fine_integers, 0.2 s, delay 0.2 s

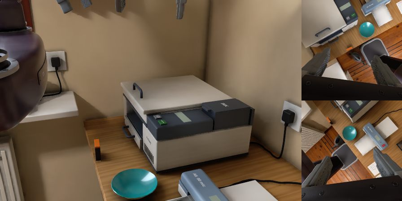R 334 -84 542, 11 39 -92, 87 -48 -10, 94. L 248 317 526, 34 -17 -92, -62 -78 -8, 94. Camera 169 -567 567, 30 88 -36, 95 -33 0
33402,-8425,54200,-24465,-14105,-4297,9400,24833,31680,52624,28539,-10280,5984,9400

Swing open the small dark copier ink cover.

33379,-8469,53356,-24465,-14105,-4297,9400,24825,31626,51775,28539,-10280,5984,9400
